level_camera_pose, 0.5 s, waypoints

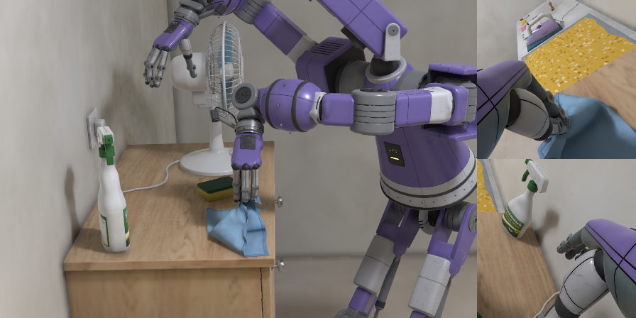R -173 440 1890, 0 100 0, -74 0 -68, 96, tips 15 -12 123, 21 106 124, 4 106 125, -13 107 122. L -23 656 1640, -7 100 -6, 3 6 100, 0, tips 15 -43 125, 22 -48 125, 4 -50 125, -13 -47 122. Camera 1693, -1 33 94, 100 4 0
R457610723500600500426500432096t500500500i500500500m500500500r500500500 L494664660493600494503506600000t500500500i500500500m500500500r500500500

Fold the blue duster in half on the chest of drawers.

L493668677489599493502507600000t503474488i496515493m501508496r500499500
